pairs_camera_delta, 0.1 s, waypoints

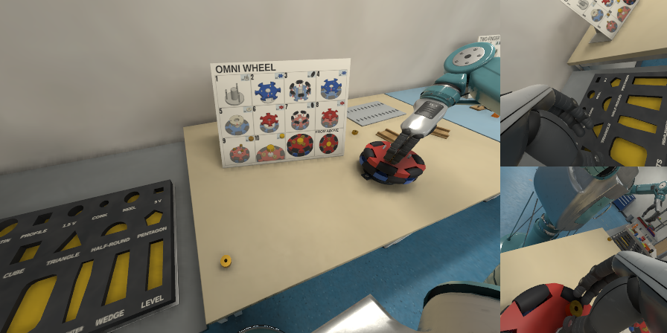R 389 -29 444, -4 73 69, -82 37 -44, 27, tips 16 26 125, 23 68 125, 7 68 125. L -424 152 145, 0 72 70, -22 68 -70, 31, tips 15 -24 125, 24 -70 126, 6 -70 125. Base. Head -23 44. Camera 383, 0 -72 -70

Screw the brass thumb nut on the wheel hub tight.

R: position x=+1 y=+2 z=+2 rotation rx=+0.0 ry=-1.3 rz=-2.3 grip=-1 thumb thumb_x=-1 thumb_y=+0 thumb_z=+0 index index_x=+0 index_y=+0 index_z=+1 middle middle_x=+0 middle_y=+0 middle_z=+0 | L: position x=+0 y=+0 z=+0 rotation rx=+0.1 ry=-0.1 rz=+0.0 grip=+1 thumb thumb_x=+0 thumb_y=+0 thumb_z=+0 middle middle_x=+0 middle_y=+1 middle_z=+0 | base forward=+0 left=+0 turn_left=+0.1 | head pan=+0.2 tilt=+0.0
